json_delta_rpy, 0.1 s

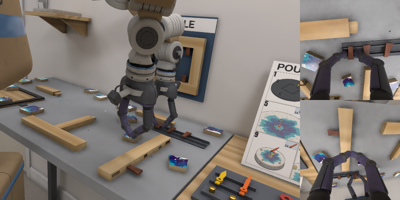R 340 62 893, 1 22 -97, -69 71 16, 0, tips 0 -4 144, 0 6 145. L 458 250 841, 0 0 -100, 67 -74 0, 17, tips 0 19 145, 0 -15 145. Base. Camera 260 -439 1125, 21 94 -28, 98 -19 10

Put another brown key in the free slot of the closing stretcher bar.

{"left": {"grip": 0.21, "index": {"index_x": 0.0, "index_y": 1.6, "index_z": -1.1}}}
